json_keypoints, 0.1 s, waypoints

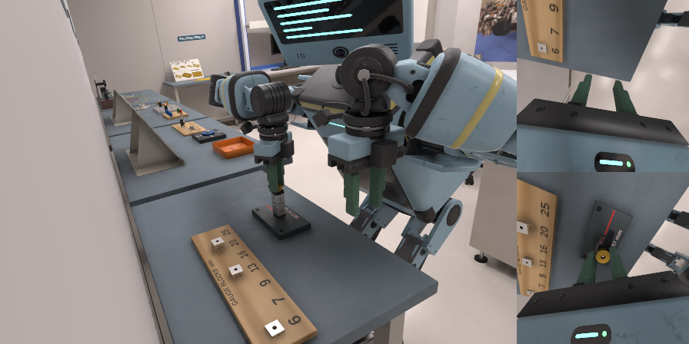R 414 54 107, 0 -1 -100, -84 -55 1, 24. L 411 340 176, 1 0 -100, -100 1 -1, 40. Base. Camera 760 687 439, -40 -84 -38, -88 46 -10
{"right": {"points": [413.7, 55.9, 227.3, 432.5, 66.2, 107.2, 395.7, 42.1, 107.4]}, "left": {"points": [410.8, 340.9, 295.5, 381.6, 340.6, 175.4, 441.3, 340.2, 175.7]}, "base": [0.0, 0.0, 0.000]}

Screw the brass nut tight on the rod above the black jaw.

{"right": {"points": [413.4, 56.8, 227.3, 429.9, 57.3, 107.4, 398.2, 54.8, 107.3]}, "left": {"points": [410.9, 341.3, 295.1, 381.9, 340.1, 174.9, 441.6, 339.9, 175.3]}, "base": [-0.6, 0.5, 0.000]}
